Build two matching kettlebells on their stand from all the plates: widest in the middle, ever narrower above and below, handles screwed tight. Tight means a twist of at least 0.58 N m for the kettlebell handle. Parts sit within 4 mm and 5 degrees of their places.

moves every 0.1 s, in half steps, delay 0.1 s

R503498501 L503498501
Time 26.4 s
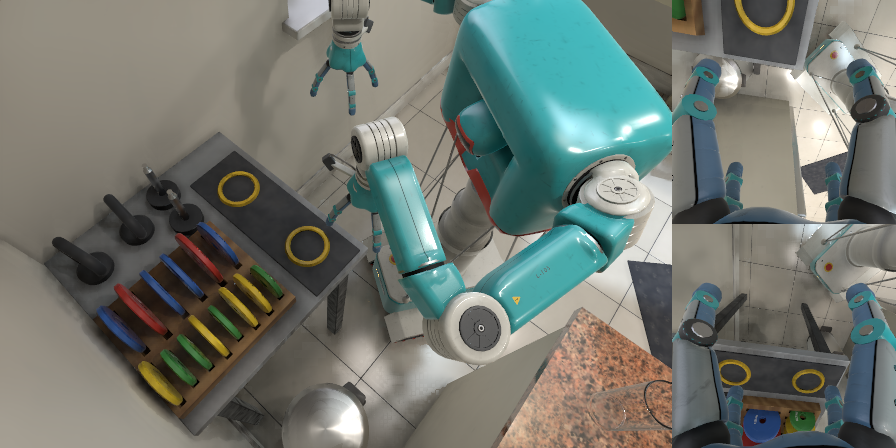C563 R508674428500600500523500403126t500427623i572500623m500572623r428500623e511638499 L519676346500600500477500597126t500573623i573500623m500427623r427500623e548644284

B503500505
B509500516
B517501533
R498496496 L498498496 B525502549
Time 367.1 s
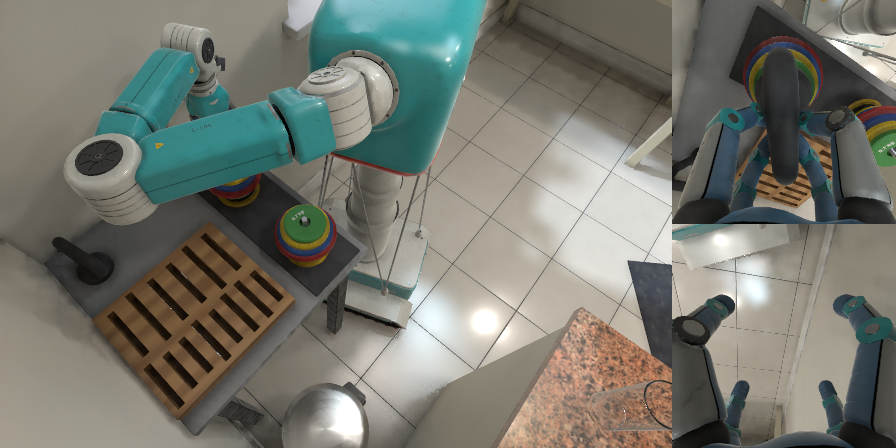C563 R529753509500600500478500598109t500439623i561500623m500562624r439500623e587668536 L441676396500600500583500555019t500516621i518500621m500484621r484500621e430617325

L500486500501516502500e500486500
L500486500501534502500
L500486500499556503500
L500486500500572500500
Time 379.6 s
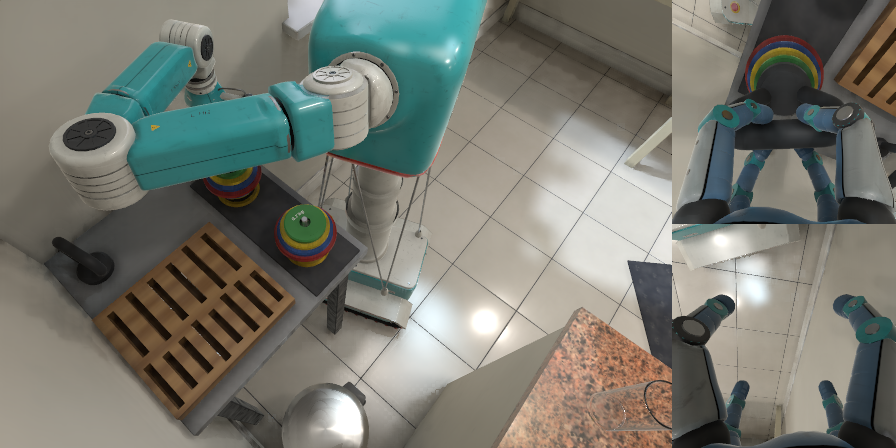C563 R529753509500600500478500598109t500439623i561500623m500562624r439500623e587668537 L440675397500600500546500411034t500524622i522500621m500477622r479500621e430608326

L503494501501572502500e500492500
L503494501501546502500
Lt500489495i486501494r514501493
Li487501494r514501493
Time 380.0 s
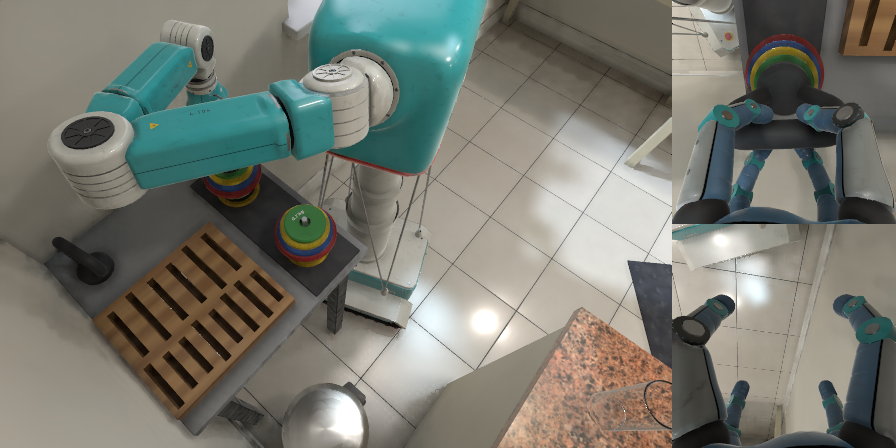C563 R529753509500600500478500598109t500439623i561500623m500562624r439500623e587668536 L440675397500600501506501400034t500524622i522500621m500477622r479500621e430608326

Li487501494r514501493
Lt500491497i490501496m500513495r510501496
Lt500497499i496500499m500504499r504500499
Lt500501500i501500500m500499500r499500500
Lt500502500i502500500m500498500r498500500
Lt500503500i503500500m500497500r497500500
Lt500504500i504500500m500496500r496500500
Lt500509500i510500501m500491500r489500501
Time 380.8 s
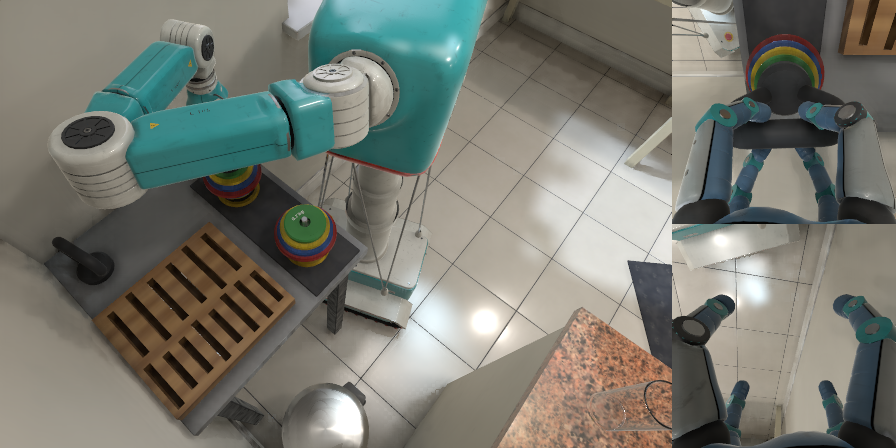C563 R529753509500600500478500598109t500439623i561500623m500562624r439500623e587668536 L440674397500600501506501400039t500527623i525500622m500474622r476500622e430608326

Lt500508500i510500501m500490500
Li507500501m500493501
Lm500497501
L499494498
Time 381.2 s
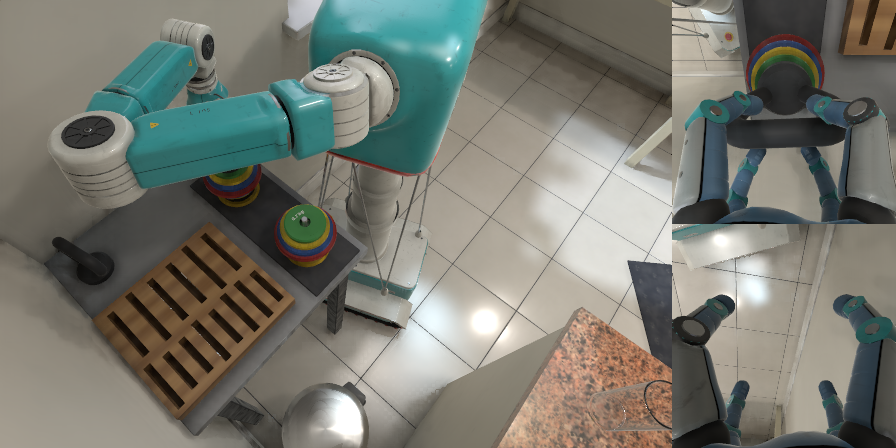C563 R529753509500600500478500598109t500439623i561500623m500562624r439500623e587668536 L440674397500600501506501400057t500535623i534500623m500465623r466500623e430607326

L499482498i501500500
L502470499
L503458501
L503454501500494500500
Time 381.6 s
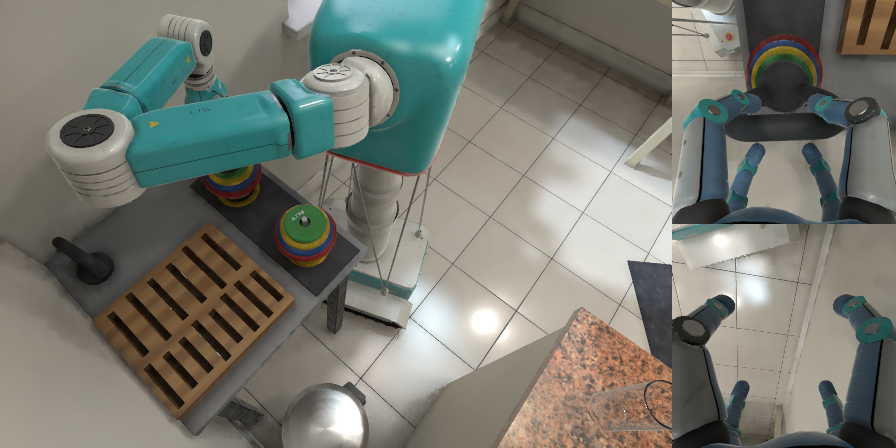C563 R529753509500600500478500598109t500439623i561500623m500562624r439500623e587668536 L440671397500600501506501400058t500536623i535500623m500464623r465500623e431606326

L500468500499458498500r499500501
L500488500499418498500
L500498500500398500500e501492502
L502498499500396500500
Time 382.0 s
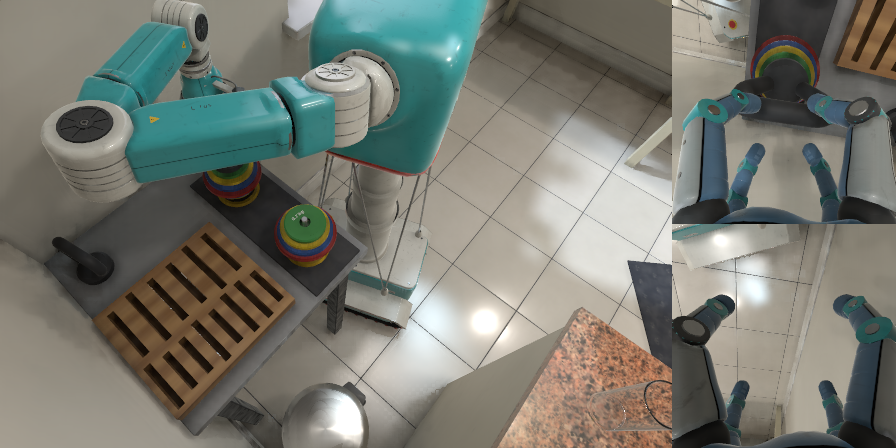C563 R529753509500600500478500598109t500439623i561500623m500562624r439500623e587668536 L440665397500600500537500407058t500536623i535500623m500464623r464500623e431603326

L502496499500396500500
L499496498500394500500
L500498500500396500500
L500498500500396500500e501492502
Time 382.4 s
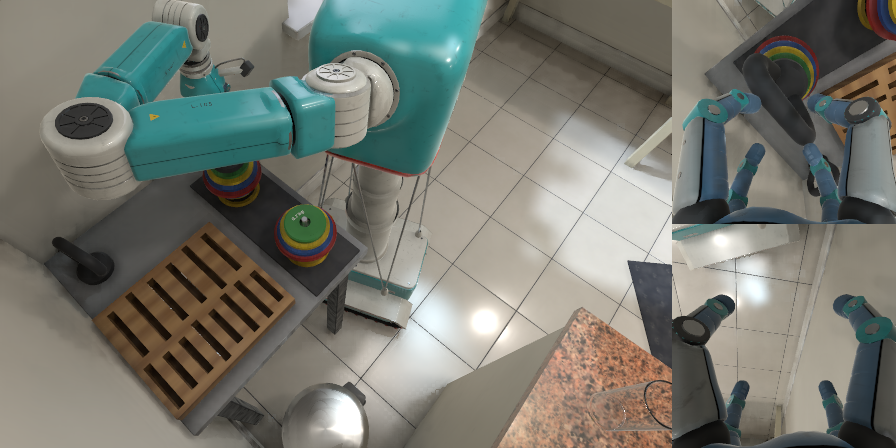C563 R529753509500600500478500598109t500439623i561500623m500562624r439500623e587668536 L440665396500600500592500460058t500536623i535500623m500464623r464500624e431602326

L502496499500394500500
L502496499500394500500
L502496499500396500500
L500496500500396500500e502492499
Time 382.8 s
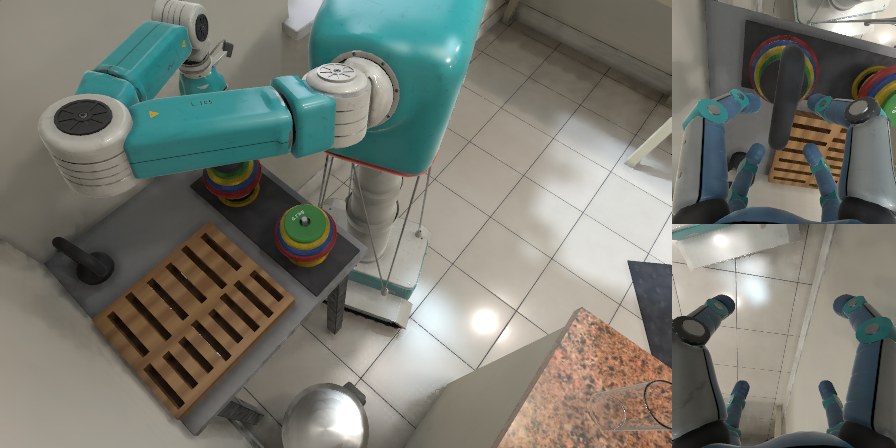C563 R529753509500600500478500598109t500439623i561500623m500562624r439500623e587668537 L441665396500600500593500537058t500536623i535500623m500464623r464500624e431601326

L500496500500394500500
L502498499500396500500
L500496500501396502500
L500498500501396502500e500492500
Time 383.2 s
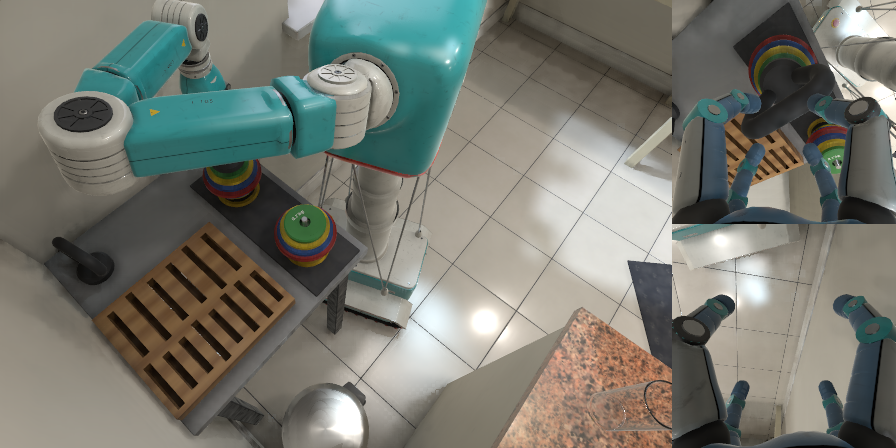C563 R529753509500600500478500598109t500439623i561500623m500562624r439500623e587669537 L441665397500600500539500592058t500536623i535500623m500464623r464500624e432600326

L500496500500394500500
L502496499500396500500
L502498499500394500500
L502498499500394500500e501492502
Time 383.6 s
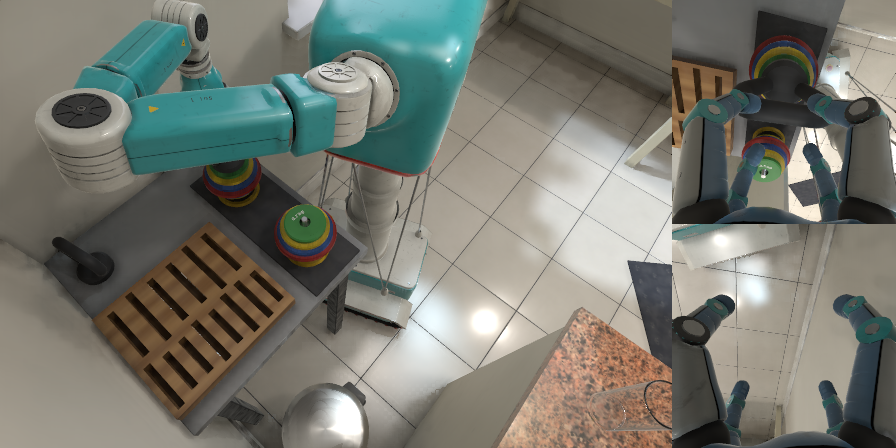C563 R529753509500600500478500598109t500439623i561500623m500562624r439500623e587668537 L441665397500600500463500593058t500536623i535500623m500464623r464500624e432599326

L502498499502396499500
L500496500500396500500
L500496500500396500500
L501496502500402500500
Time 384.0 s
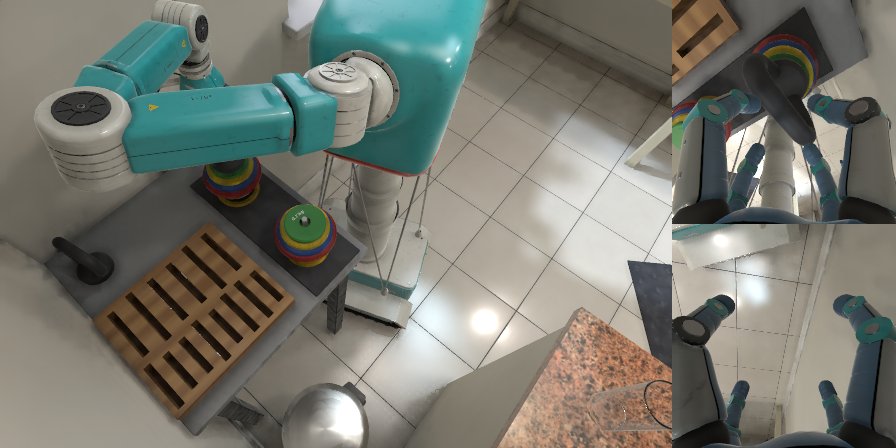C563 R529753509500600500478500598109t500439623i561500623m500562624r439500623e587668537 L440665397500600500408500540058t500536623i535500623m500464623r464500624e432598326

L502502499500438500500e501494502
L502508499500478500500
L502520499
L502530499
